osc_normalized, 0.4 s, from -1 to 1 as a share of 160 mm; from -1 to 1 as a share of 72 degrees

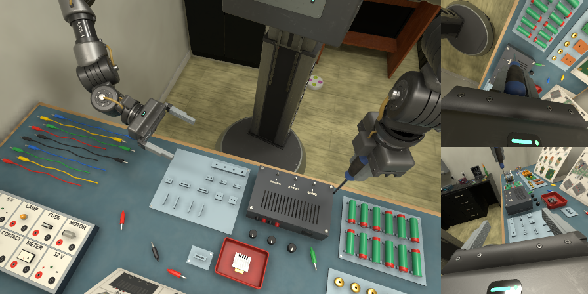R 513 -85 168, -11 96 -25, 99 12 0, 110. L 425 324 239, 0 0 -100, 88 48 0, 29. Base. Camera 777 200 719, -45 -28 -85, -50 86 -2

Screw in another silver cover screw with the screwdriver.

[0.000, 0.000, 0.000, 0.000, 0.000, 0.000, -1.00, -0.089, -0.016, 0.006, 0.004, -0.003, 0.217, 1.00, 0.000, 0.000, 0.000]
